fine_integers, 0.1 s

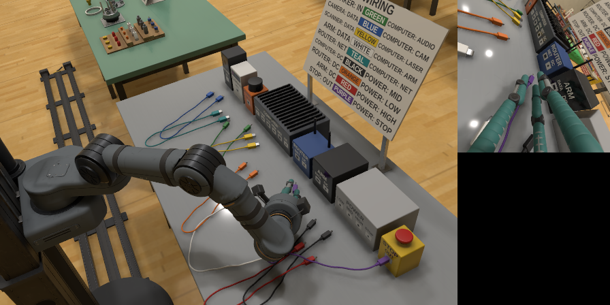R 649 -197 45, 57 71 -41, 26 32 91, 25. Base. Camera 241 -920 963, 23 70 -67, 90 -42 -12
64932,-19718,4502,7834,22458,14478,2467,0,0,0

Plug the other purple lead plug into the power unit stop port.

66430,-18461,3686,7605,22604,14569,2466,3,-11,6
